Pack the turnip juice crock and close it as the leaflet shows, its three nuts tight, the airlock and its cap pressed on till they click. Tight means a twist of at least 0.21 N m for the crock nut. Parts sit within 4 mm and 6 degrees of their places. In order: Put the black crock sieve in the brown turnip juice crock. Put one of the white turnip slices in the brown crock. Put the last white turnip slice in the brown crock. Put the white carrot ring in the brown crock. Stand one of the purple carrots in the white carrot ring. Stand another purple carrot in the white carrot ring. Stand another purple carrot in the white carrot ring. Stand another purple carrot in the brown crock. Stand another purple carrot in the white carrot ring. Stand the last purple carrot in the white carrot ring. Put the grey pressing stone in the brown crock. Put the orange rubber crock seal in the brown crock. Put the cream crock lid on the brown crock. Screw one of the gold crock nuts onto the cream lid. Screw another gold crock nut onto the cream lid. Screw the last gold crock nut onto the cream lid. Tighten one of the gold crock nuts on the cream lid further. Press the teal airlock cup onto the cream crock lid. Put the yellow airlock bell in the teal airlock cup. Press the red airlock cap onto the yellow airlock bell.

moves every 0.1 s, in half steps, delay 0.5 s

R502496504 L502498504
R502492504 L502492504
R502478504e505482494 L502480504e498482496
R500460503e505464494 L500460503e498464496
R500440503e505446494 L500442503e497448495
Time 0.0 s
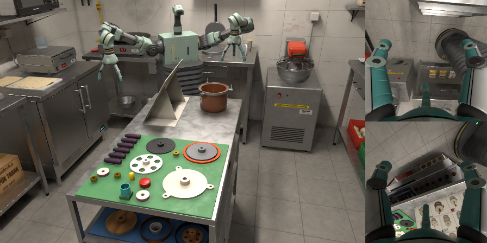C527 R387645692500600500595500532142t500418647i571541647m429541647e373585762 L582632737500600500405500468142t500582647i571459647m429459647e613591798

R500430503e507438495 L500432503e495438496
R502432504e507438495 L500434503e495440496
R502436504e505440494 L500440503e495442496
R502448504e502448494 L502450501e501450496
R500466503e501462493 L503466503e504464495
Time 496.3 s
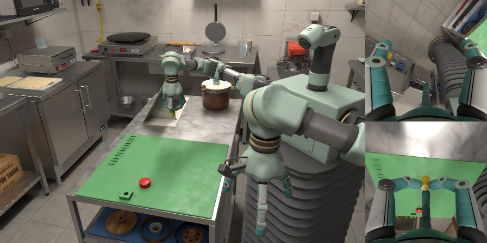C527 R487647570500600500577500436015t500482632i512507632m487507632e538610610 L540615376500600500423500563142t500582646i571459647m429459647e605577357

R576474622
R576474622
R576474625e584466499
R578474626e576468495
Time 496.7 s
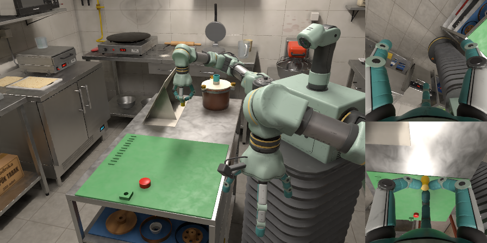C527 R499644591500600500577500436015t500482632i512507632m487507632e558607618 L540615376500600499423500563142t500582646i571459647m429459647e605577357

R579474627e569466492
R582474627e560464490
R581474626e547466490
R579476624e534466490
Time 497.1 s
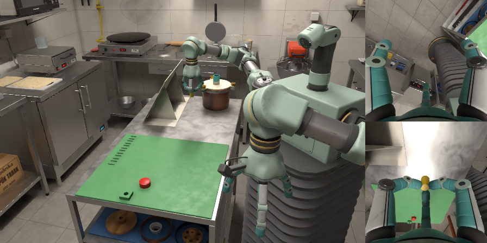C527 R511640612500600500577500436015t500482632i512507632m487507632e576601620 L540615376500600500423500563142t500582646i571459647m429459647e604577357

R576476622e520468491
R575478623t500504497i496497497m505497497e506468492
R575478623t500505497i495497497m505496497e488470495
R574480621e473472498
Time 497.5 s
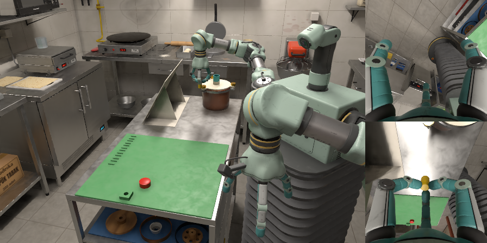C527 R523636633500600500577500436015t500482632i512507632m487507632e589595620 L540615376500600500423500563142t500582646i571459647m429459647e604577357

R574482615e462480500
R562488595i496496497
R545502568
R526508537
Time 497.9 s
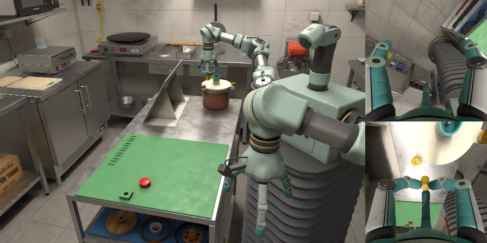C527 R535633654500600500577500436015t500482632i512507632m487507632e593590618 L540615376500600500423500563142t500582646i571459647m429459647e604577357

R513508516
Rt500503498i498498499m503497498
hold
hold
